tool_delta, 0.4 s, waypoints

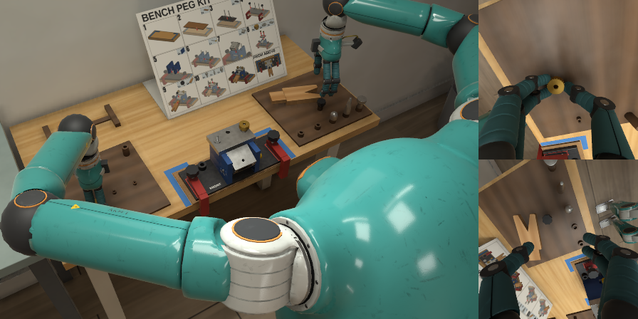R 249 792 979, 1 100 0, 17 0 -98, 76, tips 0 -47 146, 12 46 147, -12 46 147. L -308 904 648, 0 100 0, -23 0 97, 17, tips 0 16 145, 12 -19 147, -12 -17 146. Base. Camera 934, 2 75 66, 100 -3 0

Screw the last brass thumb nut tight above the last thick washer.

R500500500500500500499t500500500i500500500 L444513460500500462486t500488495i500511496m500509497 B500500500
